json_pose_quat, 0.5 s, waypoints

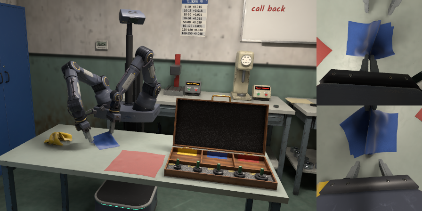R 533 -78 45, -22 22 -95, 70 71 0, 56. L 442 33 72, 11 -11 -99, -70 -71 0, 5. Base. Camera 1917 612 636, -95 -18 -24, -20 98 3
{"right": {"position": [0.533, -0.078, 0.045], "rotation": [0.144, -0.376, -0.913, -0.060], "gripper": 0.056}, "left": {"position": [0.442, 0.033, 0.072], "rotation": [0.031, 0.922, -0.378, 0.073], "gripper": 0.005}, "base": [0.000, 0.000, 0.000]}

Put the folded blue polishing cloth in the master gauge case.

{"right": {"position": [0.529, -0.075, 0.036], "rotation": [0.093, -0.371, -0.917, -0.111], "gripper": 0.039}, "left": {"position": [0.442, 0.033, 0.071], "gripper": 0.007}}
